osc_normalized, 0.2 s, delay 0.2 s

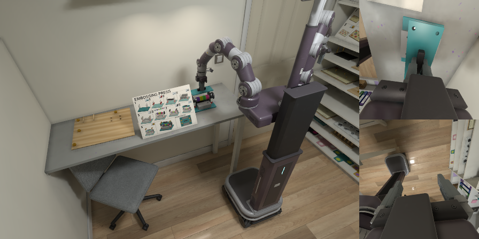R 230 -469 328, 0 -1 -100, 0 -100 1, 94. L 495 301 163, 0 0 -100, 100 -1 0, 15. Base. Camera -841 912 1094, 73 -23 -65, -34 -94 -5

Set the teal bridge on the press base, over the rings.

[0.000, 0.000, 0.000, 0.000, 0.000, 0.000, -0.99, 0.001, 0.004, -0.042, 0.000, 0.000, 0.000, 1.00, 0.000, 0.000, 0.000]
